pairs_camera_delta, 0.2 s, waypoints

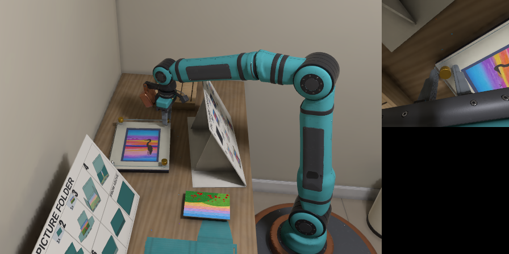R -100 -33 1580, -4 78 62, -32 58 -75, 29. Base. Camera 1001, 4 -79 -61

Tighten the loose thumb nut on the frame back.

position x=+0 y=+0 z=+0 rotation rx=+1.0 ry=-29.2 rz=-22.6 | base forward=+0 left=+0 turn_left=+0.0
